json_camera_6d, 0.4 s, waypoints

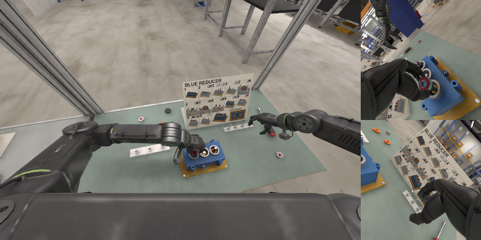R 369 39 585, 0 56 83, -51 -71 48, 49, tips 12 8 104, 20 70 106, 5 70 105, -8 33 55, -18 33 50. L 67 141 547, 0 56 83, -98 17 -11, 29, tips 12 -17 105, 20 -60 105, 6 -59 105, -8 -37 47, -18 -35 43. Base. Head 0 56. Camera 1549, 0 -56 -83
{"right": {"position": [0.369, 0.039, 0.585], "rotation": [-0.861, 0.418, -0.289, -0.508, -0.714, 0.482], "gripper": 0.049, "thumb": [0.012, 0.008, 0.104], "index": [0.020, 0.070, 0.106], "middle": [0.005, 0.070, 0.105], "ring": [-0.008, 0.033, 0.055], "little": [-0.018, 0.033, 0.050]}, "left": {"position": [0.067, 0.141, 0.547], "rotation": [0.200, 0.812, -0.548, -0.980, 0.167, -0.110], "gripper": 0.029, "thumb": [0.012, -0.017, 0.105], "index": [0.020, -0.060, 0.105], "middle": [0.006, -0.059, 0.105], "ring": [-0.008, -0.037, 0.047], "little": [-0.018, -0.035, 0.043]}, "base": [0.000, 0.000, 0.000], "head": [0.000, 0.976]}

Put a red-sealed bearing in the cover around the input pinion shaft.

{"right": {"position": [0.368, 0.039, 0.585], "rotation": [-0.861, 0.418, -0.288, -0.508, -0.713, 0.483], "gripper": 0.048, "thumb": [0.012, 0.008, 0.104], "index": [0.020, 0.069, 0.106], "middle": [0.005, 0.070, 0.105], "ring": [-0.008, 0.033, 0.056], "little": [-0.018, 0.033, 0.049]}, "left": {"position": [0.068, 0.142, 0.548], "rotation": [0.199, 0.812, -0.549, -0.980, 0.167, -0.107], "gripper": 0.014, "thumb": [0.013, -0.027, 0.102], "index": [0.019, -0.055, 0.104], "middle": [0.005, -0.056, 0.105], "ring": [-0.008, -0.036, 0.047], "little": [-0.018, -0.035, 0.043]}, "base": [0.000, 0.000, 0.000], "head": [-0.002, 0.976]}
